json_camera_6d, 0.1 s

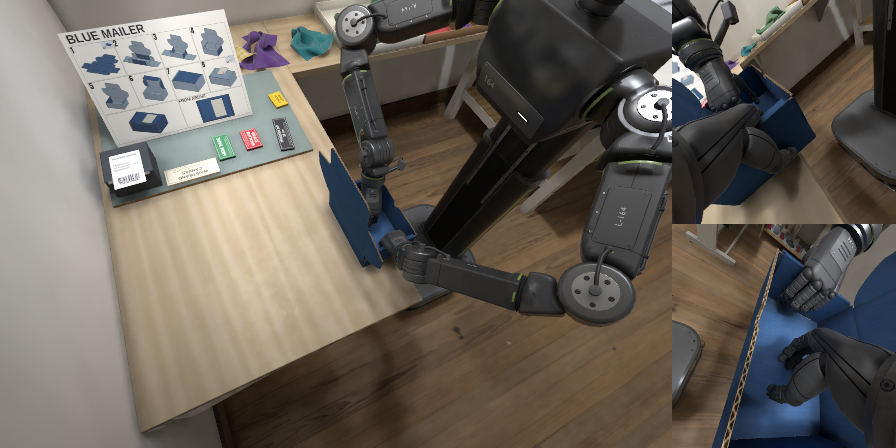R 98 -34 942, -10 29 95, 1 96 -29, 33, tips 13 17 104, 18 65 106, 3 61 105, -11 62 102, -23 63 92. L 167 73 891, 2 42 91, 29 87 -41, 3, tips 17 -33 102, 17 -50 105, 4 -49 104, -10 -47 101, -23 -48 92. Base. Camera 1597, 9 -48 -87
{"right": {"position": [0.098, -0.034, 0.942], "rotation": [0.995, 0.016, 0.100, 0.015, 0.956, -0.294], "gripper": 0.033, "thumb": [0.013, 0.017, 0.104], "index": [0.018, 0.065, 0.106], "middle": [0.003, 0.061, 0.105], "ring": [-0.011, 0.062, 0.102], "little": [-0.023, 0.063, 0.092]}, "left": {"position": [0.167, 0.073, 0.891], "rotation": [0.957, -0.271, 0.102, 0.289, 0.866, -0.408], "gripper": 0.003, "thumb": [0.017, -0.033, 0.102], "index": [0.017, -0.050, 0.105], "middle": [0.004, -0.049, 0.104], "ring": [-0.010, -0.047, 0.101], "little": [-0.023, -0.048, 0.092]}, "base": [0.000, 0.000, 0.000]}

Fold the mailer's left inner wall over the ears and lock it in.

{"right": {"position": [0.099, -0.033, 0.944], "rotation": [0.995, 0.017, 0.101, 0.013, 0.958, -0.288], "gripper": 0.036, "thumb": [0.013, 0.017, 0.105], "index": [0.018, 0.071, 0.107], "middle": [0.003, 0.061, 0.105], "ring": [-0.011, 0.062, 0.102], "little": [-0.023, 0.063, 0.092]}, "left": {"position": [0.168, 0.074, 0.894], "rotation": [0.957, -0.273, 0.101, 0.290, 0.865, -0.409], "gripper": 0.000, "thumb": [0.017, -0.056, 0.090], "index": [0.017, -0.036, 0.099], "middle": [0.003, -0.045, 0.102], "ring": [-0.010, -0.046, 0.100], "little": [-0.023, -0.048, 0.092]}, "base": [0.013, -0.007, 0.000]}
